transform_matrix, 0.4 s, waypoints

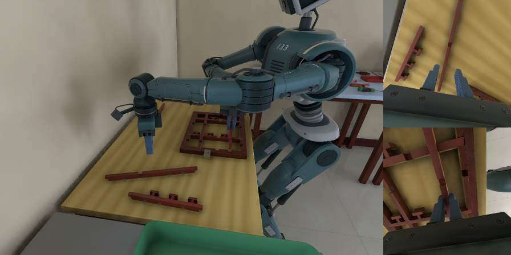R 266 13 41, 1 1 -100, -98 20 -1, 11. L 589 279 126, 0 0 -100, 11 -99 0, 35. Base. Camera 471 886 548, -3 -86 -50, -100 3 0
right matrix: -0.195 -0.981 0.013 0.266 -0.981 0.196 0.010 0.013 -0.013 -0.010 -1.000 0.041; gripper: 0.011
left matrix: 0.994 0.113 0.001 0.589 0.113 -0.994 -0.003 0.279 0.001 0.003 -1.000 0.126; gripper: 0.035
base: 0.000 0.000 0.000

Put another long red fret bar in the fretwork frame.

right matrix: -0.195 -0.981 0.012 0.267 -0.981 0.195 0.010 0.012 -0.013 -0.010 -1.000 0.035; gripper: 0.000
left matrix: 0.995 0.101 0.002 0.589 0.101 -0.995 -0.001 0.279 0.001 0.002 -1.000 0.126
